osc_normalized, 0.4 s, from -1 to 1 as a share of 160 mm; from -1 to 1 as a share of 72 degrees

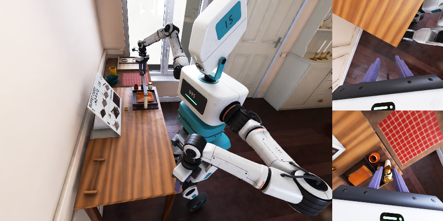R 122 -729 160, 0 0 -100, -86 -50 -1, 36. L 340 280 178, 0 0 -100, -94 -33 0, 55. Base. Camera 601 499 837, -41 -65 -64, -88 47 9

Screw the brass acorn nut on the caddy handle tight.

[0.000, 0.000, -0.005, -0.002, 0.000, 0.625, 0.43, 0.000, 0.000, 0.000, 0.000, 0.000, 0.000, 0.14, 0.000, 0.000, 0.000]
